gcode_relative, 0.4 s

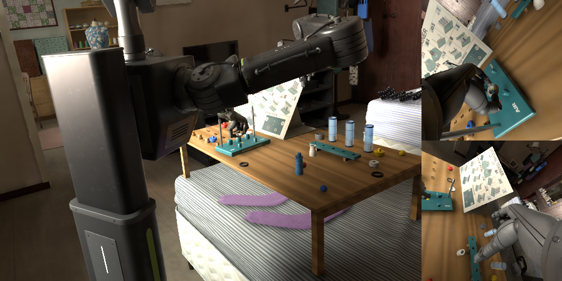R 538 -281 483, 0 0 -100, 94 34 0, 81, tips 13 -10 103, 18 89 104, 3 89 105, -11 90 102, -24 88 86. L 498 -37 281, 7 16 -99, -92 40 0, 12, tips 15 -22 90, 14 -55 92, 5 -37 53, -9 -36 47, -18 -35 43. Base. Camera -618 -662 698, 79 53 -31, 53 -84 -10

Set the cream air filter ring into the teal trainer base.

T2 G91 G1 X-0.2 Y0.0 Z-7.6 A0.0 B0.0 C0.0 S0.0
